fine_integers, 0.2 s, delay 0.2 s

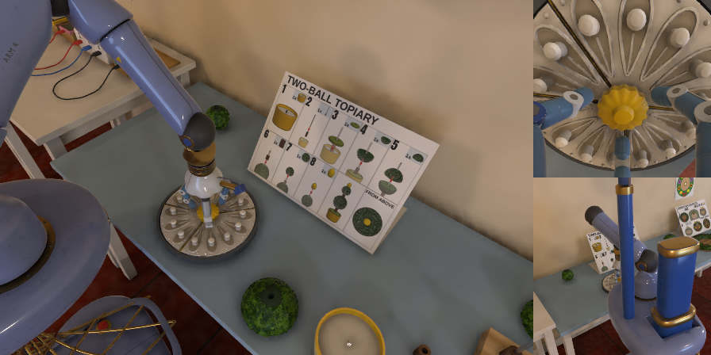R 440 -17 48, 0 1 -100, -100 -3 0, 67, tips 0 -41 146, 36 20 146, -36 21 147. Base. Camera 209 -509 743, 44 52 -74, 79 -62 4
44016,-1732,4796,-22466,21830,85,6685,0,-4128,14598,3614,2039,14621,-3576,2104,14658,0,0,0

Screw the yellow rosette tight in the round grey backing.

43936,-1766,11189,-22481,21831,86,11466,0,-6779,14710,5847,3333,14642,-5859,3338,14679,-1,5,0
